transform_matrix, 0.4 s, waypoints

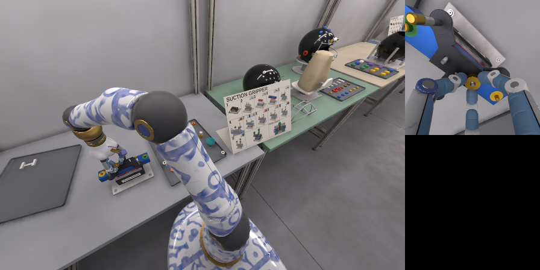R 480 254 119, 0 0 -100, -21 98 0, 18, tips 0 -18 147, 17 8 147, -14 7 146. Base. Head -30 47. Camera 9 111 657, 59 -34 -73, -50 -87 0
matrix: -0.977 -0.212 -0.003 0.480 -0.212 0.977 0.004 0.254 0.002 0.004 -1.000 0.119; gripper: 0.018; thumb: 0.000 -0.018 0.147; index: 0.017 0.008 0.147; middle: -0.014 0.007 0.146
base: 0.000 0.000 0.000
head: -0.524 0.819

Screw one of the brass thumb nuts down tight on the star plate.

matrix: -0.939 -0.343 -0.003 0.480 -0.343 0.939 0.004 0.254 0.002 0.005 -1.000 0.119; gripper: 0.023; thumb: 0.000 -0.020 0.146; index: 0.019 0.010 0.147; middle: -0.017 0.008 0.146
